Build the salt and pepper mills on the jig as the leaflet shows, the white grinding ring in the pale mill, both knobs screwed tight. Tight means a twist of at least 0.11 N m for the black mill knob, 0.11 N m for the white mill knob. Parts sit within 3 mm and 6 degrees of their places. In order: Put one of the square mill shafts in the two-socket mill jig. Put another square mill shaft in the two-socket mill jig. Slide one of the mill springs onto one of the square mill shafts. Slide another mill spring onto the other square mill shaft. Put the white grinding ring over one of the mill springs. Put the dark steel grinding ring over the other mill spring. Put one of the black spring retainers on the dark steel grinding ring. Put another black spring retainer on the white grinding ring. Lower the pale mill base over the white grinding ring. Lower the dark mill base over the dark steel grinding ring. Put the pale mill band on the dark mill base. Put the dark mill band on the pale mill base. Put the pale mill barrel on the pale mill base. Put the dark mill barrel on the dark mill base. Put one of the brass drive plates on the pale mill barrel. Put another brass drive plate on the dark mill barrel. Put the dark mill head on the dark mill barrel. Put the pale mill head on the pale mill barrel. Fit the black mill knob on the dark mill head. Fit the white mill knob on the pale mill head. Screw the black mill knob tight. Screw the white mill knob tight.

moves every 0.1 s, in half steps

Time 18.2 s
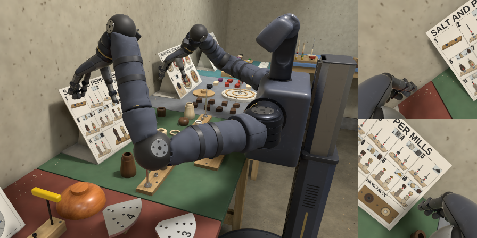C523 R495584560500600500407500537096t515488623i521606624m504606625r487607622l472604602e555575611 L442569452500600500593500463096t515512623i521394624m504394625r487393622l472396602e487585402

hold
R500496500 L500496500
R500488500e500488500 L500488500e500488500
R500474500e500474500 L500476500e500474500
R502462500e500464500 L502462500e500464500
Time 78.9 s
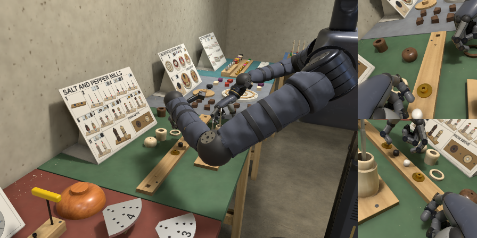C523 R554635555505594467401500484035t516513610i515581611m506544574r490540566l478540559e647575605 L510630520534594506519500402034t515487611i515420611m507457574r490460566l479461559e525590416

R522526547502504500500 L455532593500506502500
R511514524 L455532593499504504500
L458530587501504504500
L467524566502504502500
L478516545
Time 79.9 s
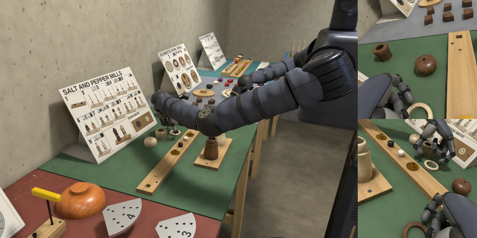C523 R556638560505595468401500485035t516513610i515581611m506544574r490540566l478540559e650572606 L499638543533594505515500401034t515487611i515420611m507457574r490460566l479461559e526586450

R480530497 L498532518
R484536498 L498536516
R492532499 L499528508500500502500
R498518498 L500516502
hold
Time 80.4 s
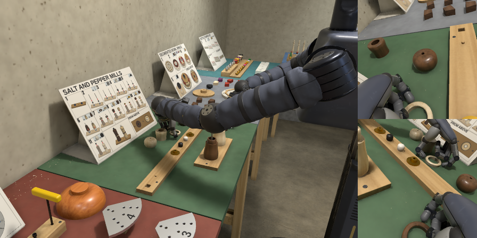C523 R553644559504595468401500485034t516513610i515581611m506544574r490540566l478540559e647577604 L498644546532595505515500401034t515487610i515420611m507457574r490460566l479461559e529587456

Rt499499501 L500508500
Rt499499501
Rt500504497i501495497 Lt500496497i501504497
Lt500495497
R500506502t500505498i501495498 L502506500t500496497i501504497
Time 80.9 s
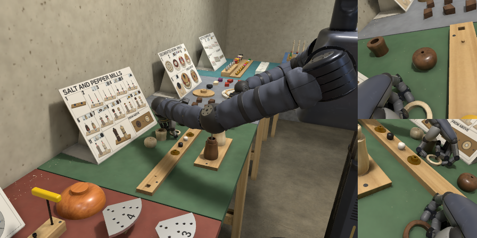C523 R553645559505595468401500485030t516516607i516577608m506544574r490540566l478540559e647578604 L498645546532595504515500401030t516484608i516422609m507457574r490460566l479461559e529587456

Rt500501500i500500499 Lt499500500i500499500
Rt499502500i500498499m500500499r500500499l501500499 Lt500498500i500502500m500500498r500500498l500500499
Rt499504500i500497499m500500497r500500497l501500497 Li500503500m500500497r500500497l500500497
Rt500505499i501495499 Lt501496499i501505498m500500497r500500497
Rm500500497r500500497l500500498 L500500500m500500497r500500497l501500497
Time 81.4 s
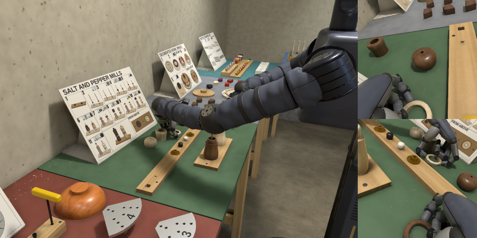C523 R553645559505595468401500485028t517518607i516577607m506544572r490540563l479540557e647577604 L499645546532595505515500401028t516483607i516423608m507457571r490460563l479460557e529587456

Rm500500497r500500497l500500498 L500488500t500495499i501505499m500500497r500500497
Rm500500497l500500498 L501472496m500500497r500500497l500500498
Rm500500497r500500497l501501498 L509458481m500500497r500499497l500500498e480498455
L521450462500498500500e476504426
Rm500500497r500501498l500501498 L534442444500496498500m500499498l500499498e476506406
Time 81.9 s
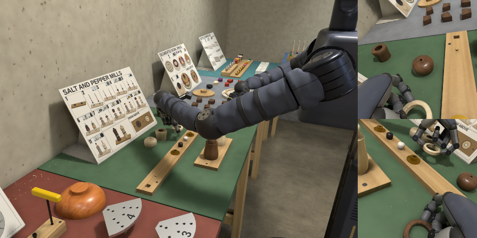C523 R553645560505595468401500485028t517518607i516577607m506544567r490540560l479541554e647578604 L502636541531595505516500401028t516483607i516423608m507457566r490459559l479460554e525587447

L541436433500494498500
L544436427m500499498r500499499l500499499
Rm500501499r500501499 L546436427500496498500
L544434429500496498500
L542434427498496498500
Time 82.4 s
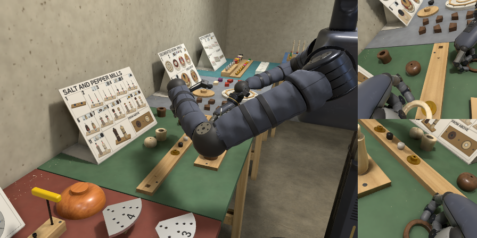C523 R553645559505595468401500485028t517518607i516577607m506545565r490541558l478541553e647577604 L514618521531595507521501402029t516483607i516423608m507455564r490458558l478459552e522586420

Rr500501499 L542436427498496498500
L544438427500496498500
L546440426500496498500
L545442423498496498500
L545446423498496498500
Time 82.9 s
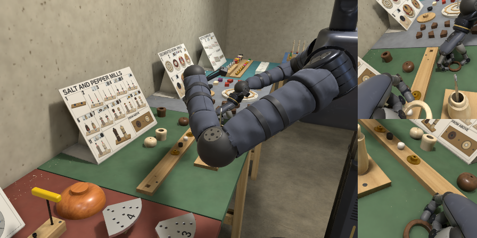C523 R553645559505595468401500485028t517518607i516577607m506545565r490542557l478541552e647577604 L525603503531595508525500403029t516483607i516423608m507455564r490458558l478459552e524581399

L544454427500496498500
L534480442
L521502462
L510508483498500500500
hold
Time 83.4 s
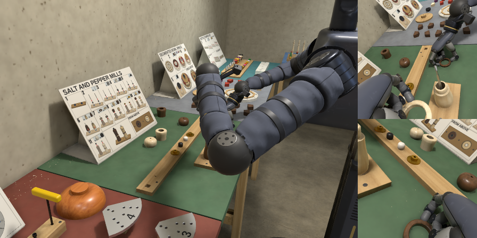C523 R553645559505595468401500485028t517518607i516577607m506545565r490542557l478541552e647578604 L533599490531595509527500404029t516483607i516423608m507455564r490458558l478459552e528577386

hold
L498500502500500498500
hold
hold
R500488500 L500518500
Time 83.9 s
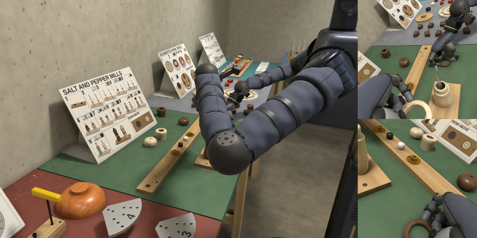C523 R553645559505595468401500485028t517518607i516577607m506545565r490542557l478541552e647577604 L533599490532594509527500404029t516483607i516423608m507455564r490458558l478459552e528577386

R500472500 L500538500
R500450498500498500500 L500562500
R499434494 L500578500e518520488
R496418481500496500500 L502580500
R492410471500494500500 L500570498
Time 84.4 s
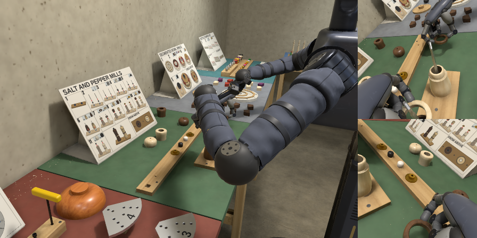C523 R553628557505595468401499483028t517518607i516577607m506545565r490542557l478541552e648572606 L533617490532594509527500404029t516483607i516423608m507455564r490458558l478459552e532582384

R488410456500494500500 L500552498
R486416442498494498500e461494505 L500536500
R483426431498492498500 L500526500
R482436423500492500500 L500522500
R481442417500494500500 L500514500
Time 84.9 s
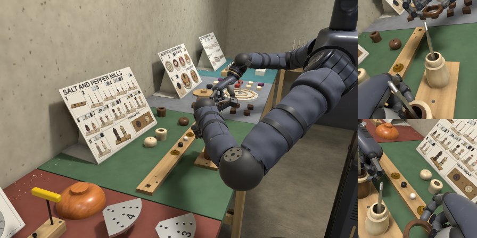C523 R549608539507595469403500477028t517518607i516577607m506545565r490542557l478541552e636572606 L533626490532594509527500404029t516483607i516423608m507455564r490458558l478459552e535585384

R479446414500494500500 L500504500
R479452414500494500500 Lt501496499r500499499
R479460416500494500500
R484478435
R490496456
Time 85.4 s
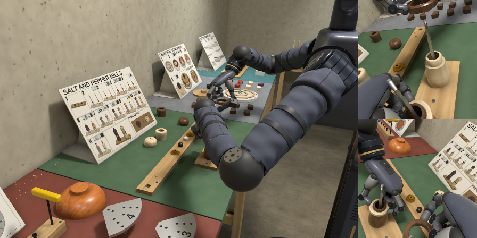C523 R544598519509595469404500473028t517518607i516577607m506545565r490542557l478541552e614576600 L533626490532594509527500404028t517482607i516423608m507455564r490458557l478459552e535585384

R497504477
hold
R500500502
hold
hold
hold
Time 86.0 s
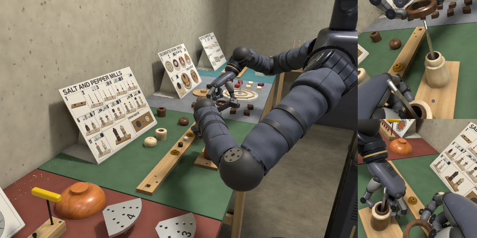C523 R544599517509595469404500473028t517518607i516577607m506545565r490542557l478541552e611578599 L533626490532594509527500404028t517482607i516423608m507455564r490458557l478459552e535585384

R502518500 Lt500498500i500503500
R502540500 Lt500501500i500501500
R502564500 Li500499500
R502578500e527526496 Lt499503501i499497502
R500580500 Lt499504503i499496505
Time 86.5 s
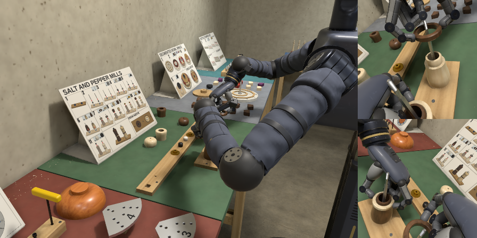C523 R544609517509595469404500473028t517518607i516577607m506545565r490542557l478541552e616582598 L533626490532594509527500404030t517484607i516422608m507455564r490458557l478459552e535585384

R500570500 L500498500t498505506i499495507m500501502r500501502l500500502
R502552500 L496482499i500497504m500501505l500500503
R500534500 L490464497m500501507r500502506l500501503
R500526500 L476460495t500501502m500500506l500500503
R500522500 L460468497500498502500m500500504r500501504l500500502
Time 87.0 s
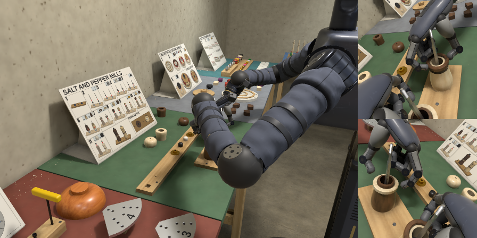C523 R544624517509595469404500473028t517518607i516577607m506545565r490542557l478541552e619587596 L532621490532594509527500404038t515489613i515416615m507457570r490460562l478460555e534583383

R500514500 L445486517500492502500m500500503l500500502
L438504540499488504500r500500502
L433516562497484506500l501501502
L432524574497480506500r500500502l501501502
L429524577497478506500
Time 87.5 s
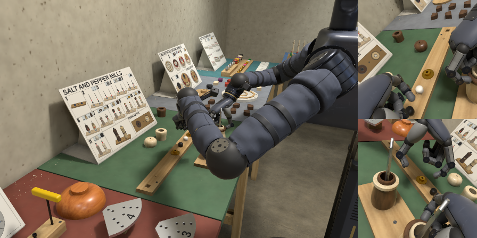C523 R544626517509595469404500473028t517518607i516577607m506545565r490542557l478541552e620588596 L513622501527596511539499408038t516490614i515416615m507457574r490460566l479461559e528586397

L429526577497478508500
L429524579499480508500
L429524579499480508500
L429526577497478508500
L434524574497480508500
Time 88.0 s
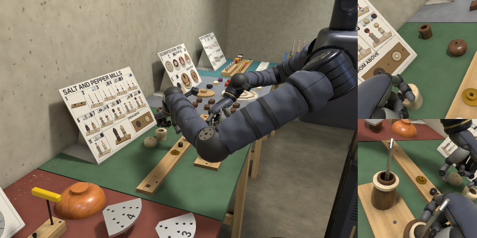C523 R544626517509595469404500473028t517518607i516577607m506545565r490542557l478541552e620588596 L494628522520597513556499417038t516490614i515416615m507457574r490460566l479461559e524589421

L448518560497484506500
L464514540499490504500
L481506520
L493502505500498502500
hold
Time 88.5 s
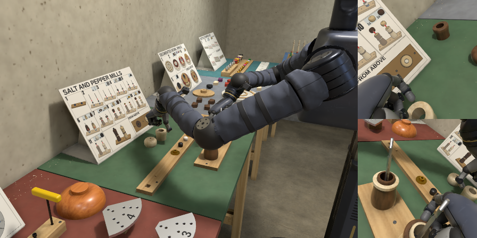C523 R544626517509595469404500473028t517518607i516577607m506545565r490542557l478541552e620588596 L485631532517598513562499421038t516490614i515416615m507457574r490460566l479461559e523588433

hold
Rt499503499i500497499 L493516507
Rt500501500i500499500 L488532515
Rt500499500i500501500 L492536513e504504517
Rt500497501i500502502 L495532505
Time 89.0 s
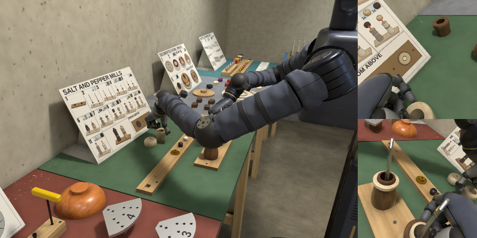C523 R544626517509595469404500473029t517518607i516578608m506545565r490542557l478541552e620588596 L483637534517598512562499421038t516490614i515416615m507457574r490460566l479461559e524589436

Rt499496502i499503504 L498518502
R500498500t499495504i499504506
R500482502t499496505i499503505m500499504r500499504l500499502
R499466508m500499507l501498503 Lm499500500
R495462522t499498503m500499507l500499505 L500502500
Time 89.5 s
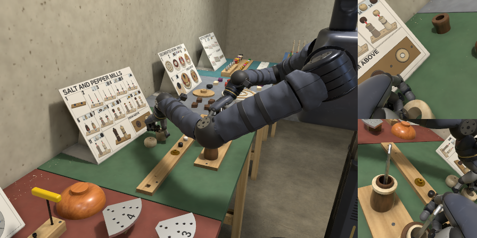C523 R544623518509595469404500473037t516512612i515583614m506544567r490541560l478540554e619587597 L483639534516598513562500422038t516490614i515416615m507457574r490460566l479461559e524589436

R491468539m500500505r500500502
R488480557500508500500r500500502l500500503
R490494573502516500500m500500502
R488506587502522500500r500500502 Lm500499501
R485512597504526501500r500500502l500500501
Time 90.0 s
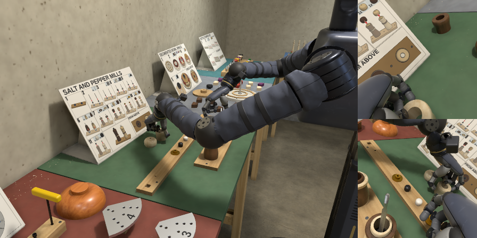C523 R541618535505595469401500483038t515510614i515583615m506543574r490541563l478539559e626580602 L483639534516598513562500422039t516490614i515416615m506457574r490460566l479461559e524589436

R478514602504526501500
R472516601504526501500r500499502e525480511 Lm501500501
R465516598504528501500
R457514595504528501500
R450516588504526501500
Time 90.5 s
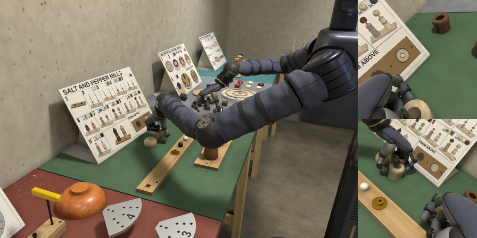C523 R532622562498596472400500509038t515510614i515583615m506543574r490540566l478539559e632577604 L483639534516598513562500422039t516490614i515416615m507456575r490460566l479461559e524589436

R442516583504526499500 L500502498500500500500
R433516578504528499500
R426514573504528501500
R420516566506526501500 Lm499500500
R415514559506526499500e427506476
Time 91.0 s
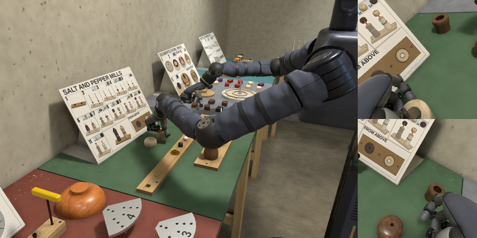C523 R515626581492597475405500531038t515510614i515583615m506543574r490540566l478539559e619580601 L483639534516598513562500422039t516490614i515416615m507456575r490460566l479461559e524589436

R410514551504528499500e417504469
R407514546504528499500e411502460 Lm500501500
R406514538506528499500e404498451
R407512532506526499500e403492443
R425508520504518501500e418488449
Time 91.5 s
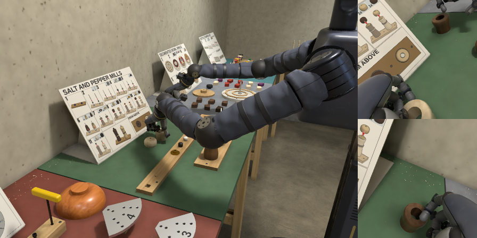C523 R488631595489598481417501555038t515510614i515583615m506543574r490540566l478539559e595579589 L483639534516598513562500422038t516490614i515416615m506457574r490460566l479461559e524589436

R448506511504512501500
R473502506
hold
hold
Lm501500500
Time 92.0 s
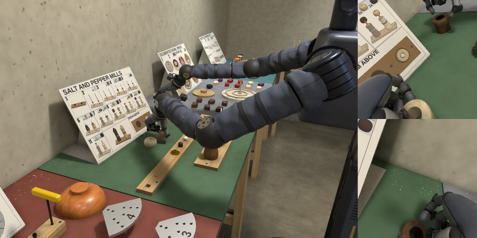C523 R481632597488598483420500559038t515510614i515583615m506543574r490540566l478539559e587577583 L483639534516598513562500422038t516490614i515416615m506457574r490460566l479461559e524589436

Lt500497496i501505494
Lt500495493i500505493
Li500505494
Lt500496496i500504498m499500500
Lt501495498i501504499
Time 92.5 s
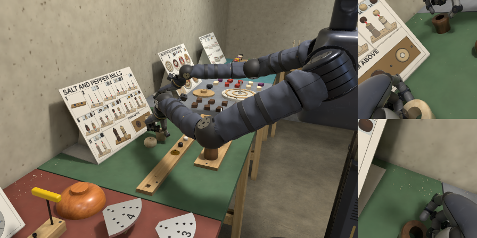C523 R481632597488598484420500559038t515510614i515583615m506543574r490540566l478539559e587578583 L483639534516598513562500422030t515484607i516423608m507457574r490460566l479461559e524589436

Lt501497500i500501500
Li500502499r500500499l500500499
Lt500497500i501504499m500500497r500500497l500500497
hold
Lt500495498i501505499m501500497r500500497l501500497
Li500505499m501500497r500500497
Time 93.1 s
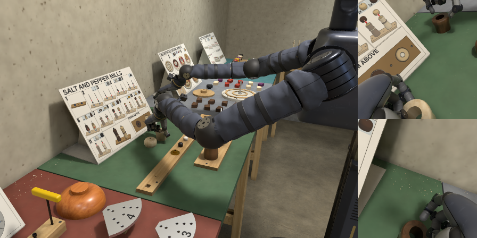C523 R481632597488598483420500559038t515510614i515583615m506543574r490540566l478539559e587578583 L483639534516598513562500422028t516483607i517424607m506457570r491460563l479461556e524589436

Lm500500497l500499498
Lm500500497r500500497l500500498
R498502500 L500496500
R491516505 L502484500m500500497r499499498l500499498
R487528510 L508468499
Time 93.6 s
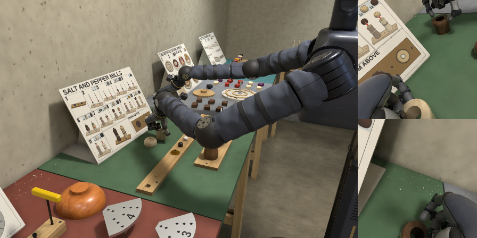C523 R480634598488598483420500559038t515510614i515583615m506543574r490540566l478539559e586578582 L483637534516598513562500422027t516482607i516423608m506457566r490460559l479460553e524589436

R489534509 L531452492500502500500
R494532503 L559440484500504500500m500499499r500499499
R500520500 L578430478500506500500
L584426475500506500500
L586426477500506500500
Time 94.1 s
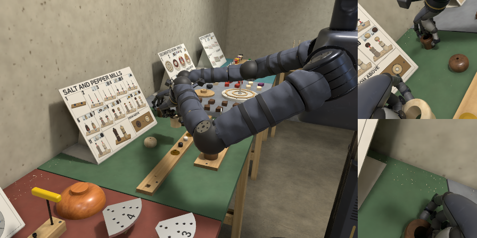C523 R479639598488598483420500559038t515510614i515583615m506543574r490540566l478539559e582578578 L499622530516598513559501420027t516482607i516423608m506456564r490459558l479459552e523588426

L586428477500506498500e489484474
L586428477498506498500
L588430477498506498500
L588430477498506498500
L590432478498506498500
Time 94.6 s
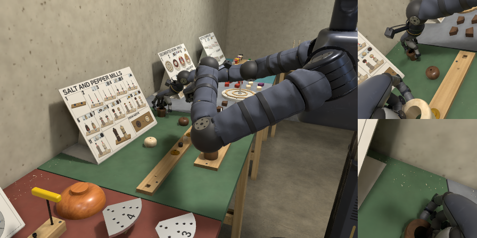C523 R479639598488598484420500559038t515510614i515583615m506543574r490540566l478539559e582579578 L525601523517598512555500417027t516482607i516423608m506456564r490459558l479459552e521584422

L592438476500506500500
L590446476500506500500
L571472481498506498500
L548496488t499497500r500499499
L525504495
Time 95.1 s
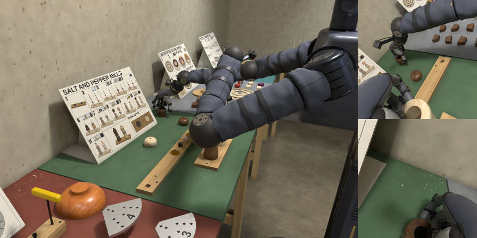C523 R479639598488598484420500559038t515510614i515583615m506543574r490540566l478539559e583579578 L543593518517598511552500414028t516482607i516423608m506456564r490458558l479459552e520582425

hold
Rm501501501
hold
R500502500t501503496i501496494
Rt501506493i501495493m499500500
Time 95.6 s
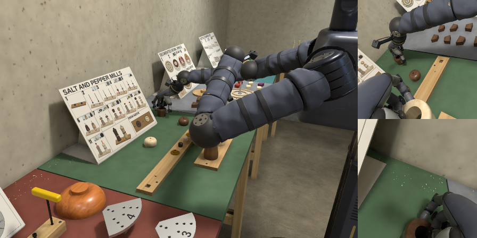C523 R479639598488598484420500559037t515511613i515582613m507544574r490540566l478539559e583579578 L544593518518598511552500414028t515483607i516424608m506456564r490458557l479459552e520583425

Ri501496494
Rt501504496i501496498
R500502500t501504499i501496500
Rt500501500i500498500
Rt499503500i500496499m500500498r500500498l501500498
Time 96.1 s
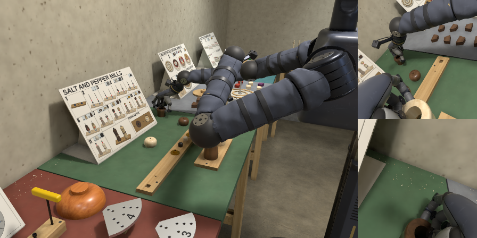C523 R479639599488598484420500559029t516516607i516577608m506544574r490540566l478539559e582579578 L544593518518598511552500414028t515483607i516424608m506456564r490458557l479459552e520583425

Rm500500497r500500497
Rt500505499i500495499l501500497
Ri501495499m500500497r500500497
Rm501500497r500500497l500500498
Rm501500497r500500497l500500498
Rm500500497r500500497l500500498
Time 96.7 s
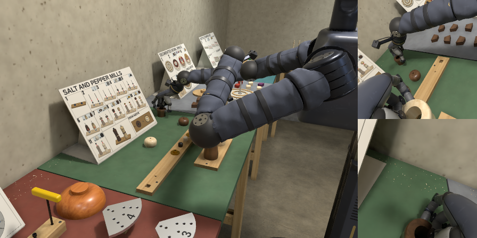C523 R479639598488598484420500559029t516517607i516576608m507544568r491540560l479539555e582579578 L544593518518598511552500414028t515483607i516424608m506456564r490458557l479459552e520583425

L500504500
Rm500500497r499501498l500501498 L500516502
L500530502
L500548502
Rr500502499l500501499 L498562500
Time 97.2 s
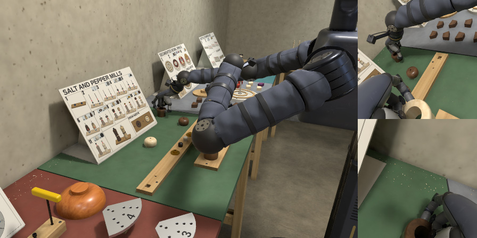C523 R479639598488598484420500559029t516517607i517576608m507544565r490541558l478540553e582579578 L543601519518598510551500414028t515483607i516424608m506456564r490458557l479459552e522586423

L500570500e520528472
L500572500e520526472
L500558500
L500538500
L500526500
